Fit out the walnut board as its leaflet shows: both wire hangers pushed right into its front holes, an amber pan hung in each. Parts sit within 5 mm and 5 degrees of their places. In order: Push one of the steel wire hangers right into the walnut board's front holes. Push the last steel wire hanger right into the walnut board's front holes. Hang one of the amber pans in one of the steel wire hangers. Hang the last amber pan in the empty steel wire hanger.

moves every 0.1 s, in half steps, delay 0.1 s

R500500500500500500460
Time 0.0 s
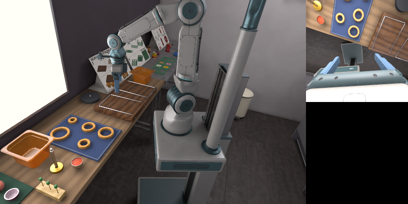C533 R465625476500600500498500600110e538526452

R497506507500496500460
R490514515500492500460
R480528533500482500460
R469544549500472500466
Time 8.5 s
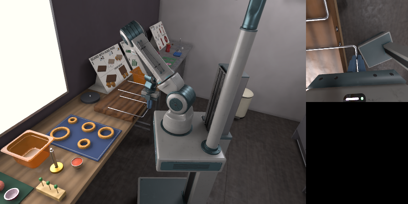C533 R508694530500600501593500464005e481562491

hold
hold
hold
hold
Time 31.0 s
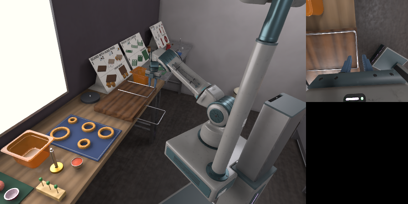C533 R512680580499600500593501464032e529595499

hold
R500512500500502500500
R500526500
R500544500501502497500
R498552501
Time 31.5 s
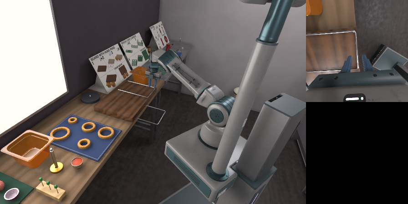C533 R512682580500600500593500463032e529597499

R497552499500502500500
R498540501
R500524500
R500514500
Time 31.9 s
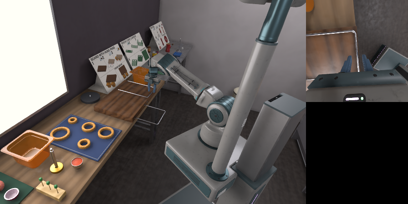C533 R512693581500600500592500462032e528603501

hold
hold
hold
R500502500500500500468
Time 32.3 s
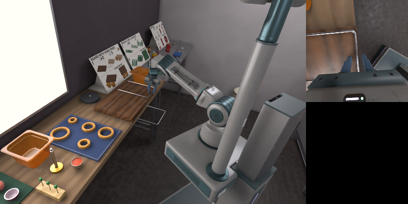C533 R512694581500600500593500462032e528604501

hold
hold
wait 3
R505500497
R514500492
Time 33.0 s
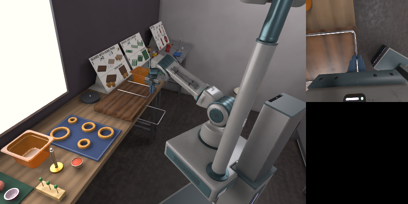C533 R512694581500600500593500462005e528604501

R529500483
R543500474
R551498472e495462484
R552498474
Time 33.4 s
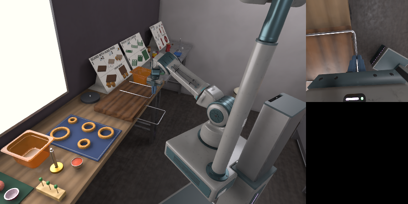C533 R517694578500600501593500462005e528598499

R539498479
R526498485
R512498493
hold
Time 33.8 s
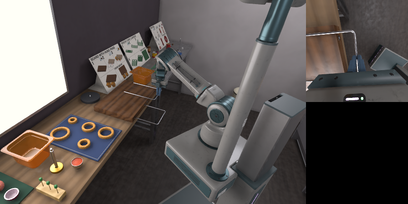C533 R525694574500600501593500462005e528593497

hold
R500500500
hold
R500500500500500500527
hold
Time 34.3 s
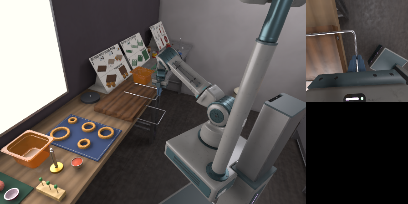C533 R526694573500600501593500462005e528592497

hold
hold
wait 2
R502490499
R503480498501502502500
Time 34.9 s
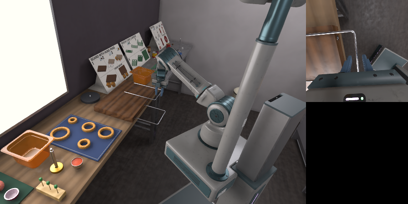C533 R526694573500600501593500462032e528592497

R514466496504504507500
R531462493511506514523
R557464487518510526500
R580470478523516535500
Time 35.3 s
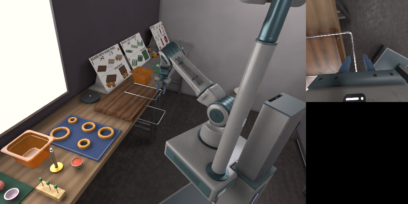C533 R529688572493600506591509460054e530585496

R603478473525518541500e625398509
R615486471525516541500e650416517
R623494468520514537500
R624496465516510530500
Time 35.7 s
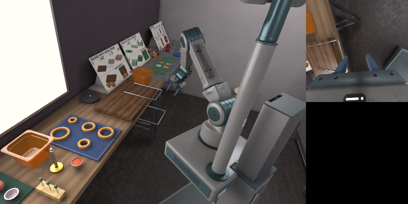C533 R550684567468592524579540454055e553565497

R620504467514508527500
R615514471512506523500
R607520473510506520500
R594522474508504516500e569524522
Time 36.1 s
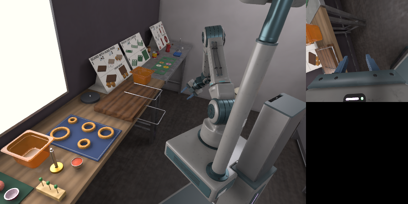C533 R575685560454582535567558454055e579561501

R568516478504504511500
R544510488502502508500
R520506495
R508502498501500502500
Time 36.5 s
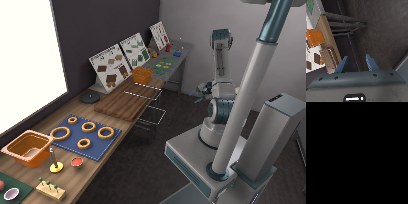C533 R587688557449577538562564454055e591565504

R500500500
hold
hold
B503500495
B513500482
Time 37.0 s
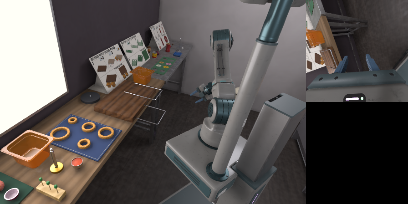C533 R588689557448577538561564454055e592566505

R501500502 B526499462
B538498445
R502502503 B544497436
B544497438
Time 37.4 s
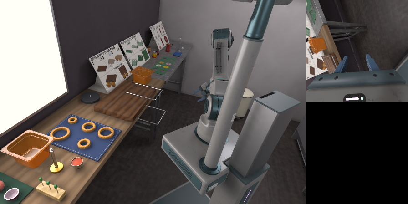C533 R596688564452577543557564449055e595566512

R502500499 B538498447
B527499463
R499498498 B514500484
R496498498 B504500504
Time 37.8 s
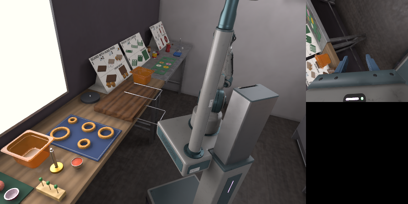C533 R610689575459577549549564441055e602566524

B502500522
B505500538
R497500502 B509500553
B512500565
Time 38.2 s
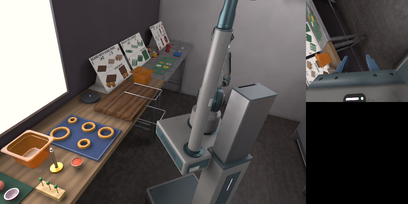C533 R604688578457577548551564443055e597566527

R496500500 B513501573
B513501578
B513501579
B513501575
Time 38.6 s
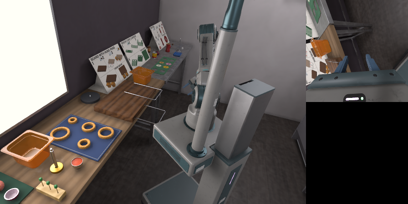C533 R574689584449577539561564454055e577566532

B512501568
B510500558
B508500545
R503498501 B505500529
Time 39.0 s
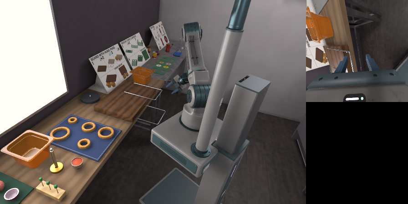C533 R543689584442577528569564466055e557566534

B503500513
R505500501
R504500500
hold
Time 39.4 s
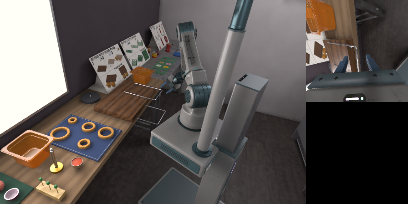C533 R535688583441577525571564470055e551566533

hold
hold
R497506507504500511479
R493512511511498526500
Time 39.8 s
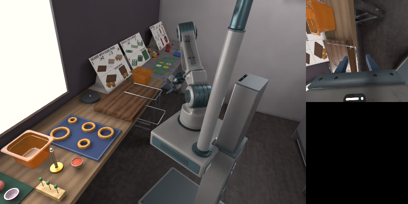C533 R536689583441577525570564470055e552566533

R491520520517498544500
R488520526523498554500
R483518529525500562500
R476514531526500563500
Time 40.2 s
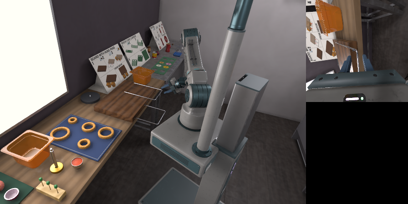C533 R534692587423556531552583478034e562577542

R472508526525500562500
R467504522523500554500
R465500516516500539500
R464500514511500526500
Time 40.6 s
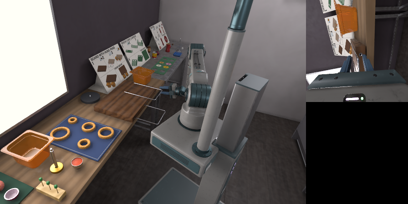C533 R528694592408515537513599494034e575601550

R470498513507500515500
R479500508502500508500
R489498504502500503500
hold
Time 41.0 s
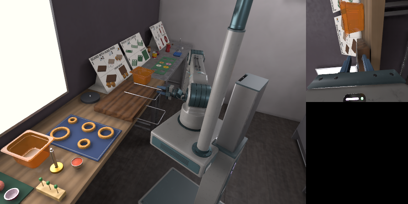C533 R522694595407501537500600499034e576609551

hold
hold
R502500499500500500466
hold
hold
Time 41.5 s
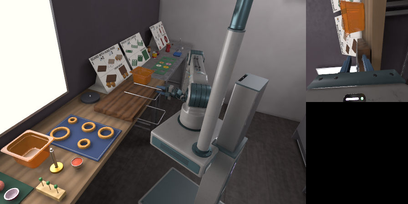C533 R522694595407500537500600500027e576609551

hold
hold
hold
R499490498
R502480499
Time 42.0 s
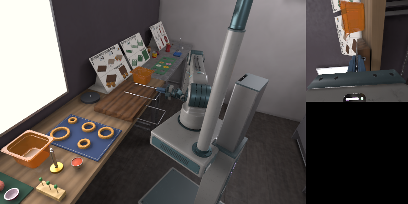C533 R522694595407500537500600500005e576609551

R512470493
R528470485
R555478472
R576488459e539486491
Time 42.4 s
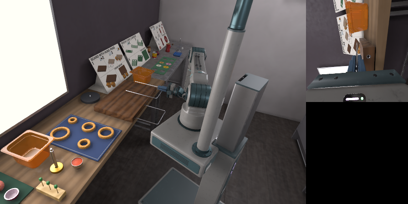C533 R526689593407500537500600500005e577604550

R594496451499500503500e548496490
R599500448
R602500448
R602498448498500501500
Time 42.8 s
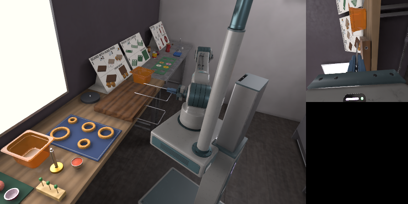C533 R544688583407500537500600499005e586602548

R597500451
R593504456e575508474
R577512465e571516474
R559520474
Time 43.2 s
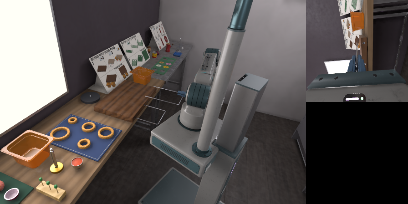C533 R564689574407500537500600499005e599602544

R530532484
R511538496
R497540502
R487534505
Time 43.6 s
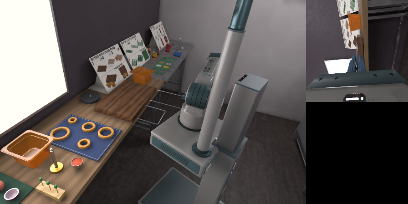C533 R570695571407500537500600499005e606608542

R484522505
R489512504
hold
hold
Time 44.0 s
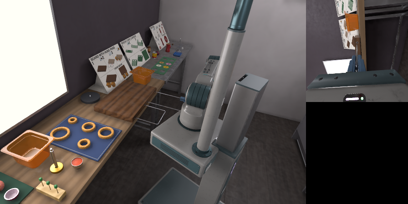C533 R568699572407500537500600499005e606613543

hold
R496500500499500503500
R489500502498500504500
R484500505
R483500506
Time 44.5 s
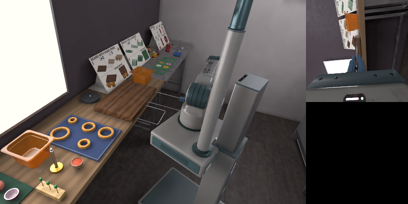C533 R566700573407499537498600498005e605614543

R484498505
R487498505
R490498503
hold
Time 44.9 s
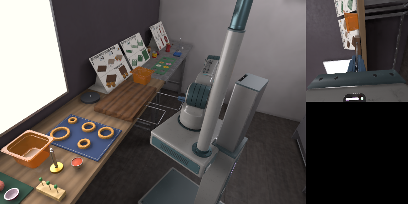C533 R563700574407500537499600498006e604613544

hold
hold
R489500504
R476502510
R458502516
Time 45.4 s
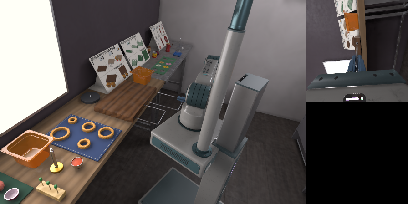C533 R562700574407499537499600498006e603613544

R446502519
R439500523
R440500524
R451498523e463496513
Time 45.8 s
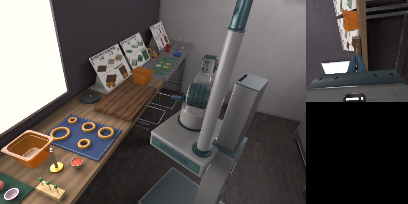C533 R551700579407499538498600498005e598614546

R461498516e473498509
R474498511e484496505
R484498505e492498502
hold
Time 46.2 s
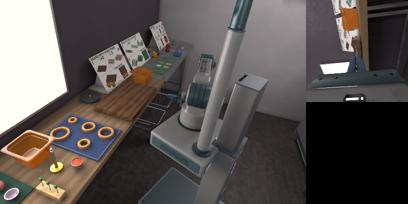C533 R544700582407499537499600498006e593613548

hold
R489498502
hold
hold
R489498502500500500522
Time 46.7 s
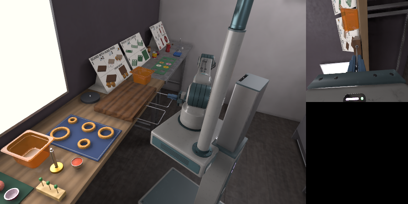C533 R544700582407500537499600498005e593613548

hold
hold
R504500500
hold
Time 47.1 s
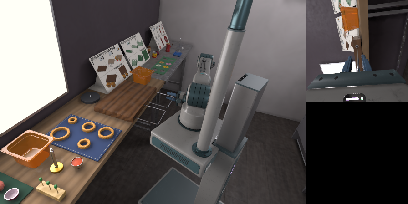C533 R542700582407499537499600498027e592613548

hold
R503500501
hold
R500500500
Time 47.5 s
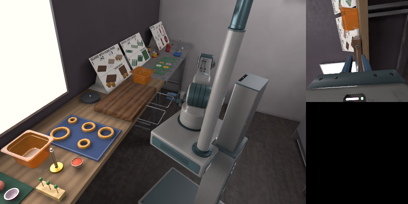C533 R543700582407499537499600498027e592613548

R501500497
R509500495
R520500490
R539500484
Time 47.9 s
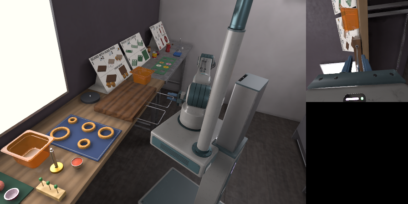C533 R544700581407500537499600498027e593613548

R555502479
R572500473
R579500472499500498512
R571494483499500494500
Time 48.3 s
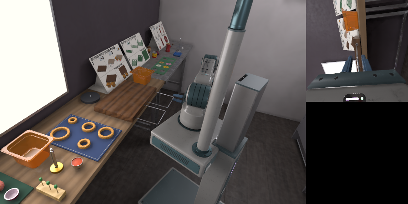C533 R556700577407500537499600498028e599613546

R552492501496502486500
R521484532493504476500
R492480556490506468500
R465476582489506458500e416410511
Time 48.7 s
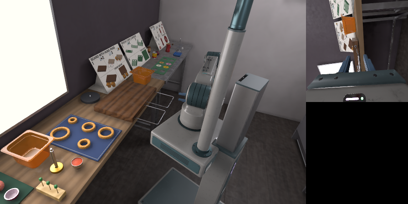C533 R565698579409512539511599494039e602607544

R449476594486508453500
R437472601486510450500
R439472600488512449500
R435470595487512447500
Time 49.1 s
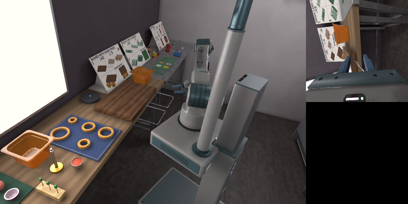C533 R554693598420544541541590484039e583589545

R430468589486512445500
R420466581487514443500
R414464570487514440500
R409460555487514440500e345474455
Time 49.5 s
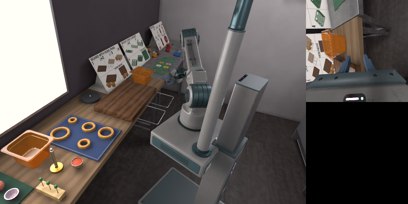C533 R539686615446573541569567472039e558575540

R406458542488514442500e329500449
R405456532491514442500e315530441
R402456524491514442500e315564436
R407460516493514446500
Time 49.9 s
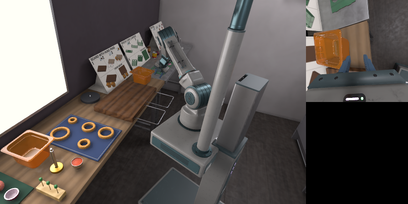C533 R521677623483591539586533461039e526574530

R416466511493512450500
R438476505495510461500
R459484501498508473500
R479492501498504485500
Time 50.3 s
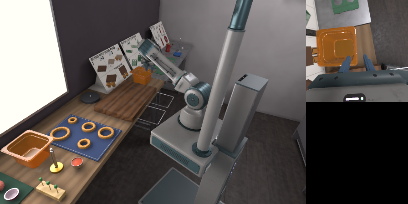C533 R506671625511593535589507455039e501590521

R493496500
hold
R502500499
hold
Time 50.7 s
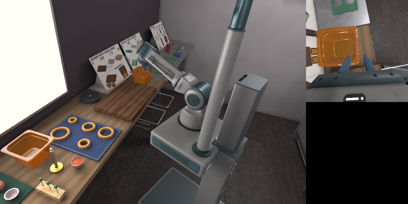C533 R503670625518592534588500453039e499594521

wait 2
R505508509
R510518517
R516532530
R518540538500502500500
